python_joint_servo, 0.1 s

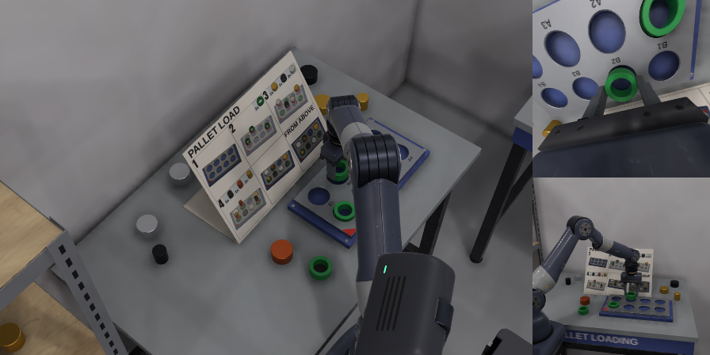R joints 44 49 68 0 63 -44, 452 -374 74, 0 0 -100, 0 100 0, 55. Torso joints 520. Base. Camera -172 582 1616, 40 -43 -81, -77 -64 -4
arm.servo_j([0.762, 0.853, 1.191, -0.001, 1.095, -0.762])
arm.gripper.move(0.055)
torso.move(0.520)
base.move(0.000, 0.000, 0.000)

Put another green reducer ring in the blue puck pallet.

arm.servo_j([0.759, 0.860, 1.200, -0.001, 1.078, -0.759])
arm.gripper.move(0.040)
